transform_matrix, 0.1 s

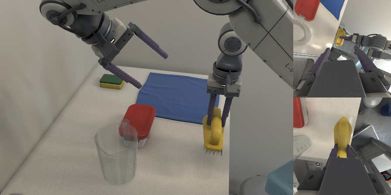R 620 140 176, 2 4 -100, -68 -73 -4, 25. L 678 321 367, -12 -70 -71, -12 -70 71, 80. Camera 140 667 718, 70 -44 -56, -53 -85 0
right matrix: 0.735 -0.678 0.024 0.620 -0.678 -0.734 0.039 0.140 -0.009 -0.045 -0.999 0.176; gripper: 0.025
left matrix: 0.985 -0.124 -0.117 0.678 -0.170 -0.697 -0.696 0.321 0.005 0.706 -0.708 0.367; gripper: 0.080

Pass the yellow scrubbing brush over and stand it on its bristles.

right matrix: 0.710 -0.704 0.001 0.612 -0.704 -0.710 0.002 0.162 -0.001 -0.002 -1.000 0.153; gripper: 0.017
left matrix: 0.985 -0.124 -0.118 0.678 -0.171 -0.697 -0.696 0.321 0.004 0.706 -0.708 0.367
